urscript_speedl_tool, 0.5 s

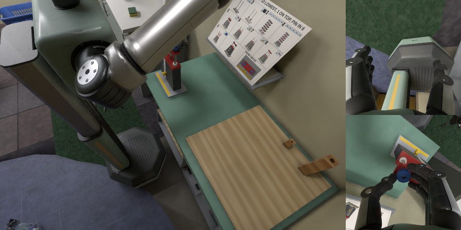R 26 546 731, -1 100 1, -87 -2 49, 27, tips 0 -22 145, 23 16 146, 0 23 148, -23 17 146. L -498 1230 789, -10 98 -18, 97 13 18, 126, tips 0 76 145, 23 -74 147, 0 -74 147, -23 -74 147. Base. Camera 1701, 2 86 51, 100 -2 0

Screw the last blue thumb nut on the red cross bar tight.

speedl(in_tool([0.000, -0.001, 0.001, 0.00, -0.04, 2.19]), a=5) # right
rq_move(231) # right
set_thumb([0.000, 0.000, 0.000]) # right
set_index([0.000, 0.000, 0.000]) # right
set_middle([0.000, 0.000, 0.000]) # right
set_ring([0.000, 0.002, 0.000]) # right
speedl(in_tool([0.000, 0.000, 0.000, 0.00, 0.00, 0.00]), a=5) # left
rq_move(0) # left
set_thumb([0.000, 0.000, 0.000]) # left
set_index([0.000, 0.000, 0.000]) # left
set_middle([0.000, 0.000, 0.000]) # left
set_ring([0.000, 0.000, 0.000]) # left
set_base([0.000, 0.000, 0.000])
